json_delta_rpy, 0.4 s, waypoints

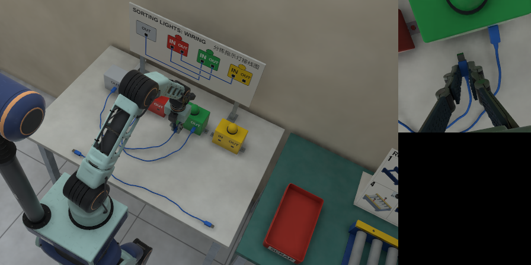R 558 -53 68, 10 0 -100, 0 -100 0, 14. Base. Camera -347 -420 1468, 55 16 -82, 45 -88 13

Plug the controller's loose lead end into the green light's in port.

{"arm": {"position": {"x": 17.6, "y": 0.6, "z": -8.2}, "rotation": {"roll": 0.0, "pitch": -0.5, "yaw": -0.1}, "grip": 0.00}, "base": {"forward": 0.2, "left": 0.0, "turn_left": 0.0}}
